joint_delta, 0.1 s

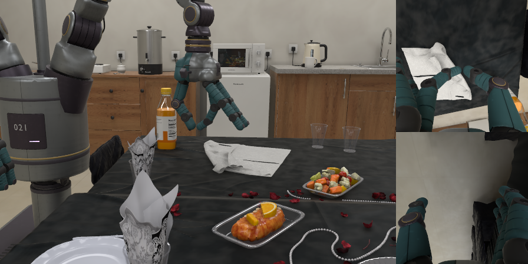R joints -20 63 5 76 -29 52 -48, 741 126 48, 0 0 -100, 0 100 0, 202, tips 0 -119 232, 37 116 235, 0 116 235, -37 116 235. L joints 38 15 -23 117 -7 33 18, 310 674 106, 0 -2 -100, -31 -95 2, 4, tips 0 18 230, 37 -162 209, 0 -14 232, -37 -156 214. Torso joints 26. Camera 1580 776 364, -97 -7 -22, -8 100 0

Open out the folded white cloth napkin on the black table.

R500500500500500499500500 L511495499468505534482508t500504502i500498498m500494503r500493494
